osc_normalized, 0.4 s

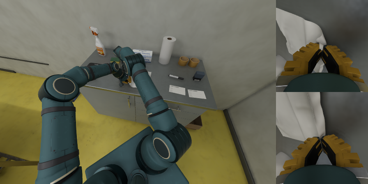R 685 -355 35, -22 -39 -90, 59 68 -44, 0. L 565 -258 40, -7 -50 -86, 59 67 -44, 0. Camera 74 -39 606, 50 -32 -80, -54 -84 0

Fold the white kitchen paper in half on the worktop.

[-0.037, -0.036, 0.126, 0.213, -0.196, 0.003, 0.99, -0.030, -0.032, 0.114, 0.199, -0.184, -0.001, 1.00]
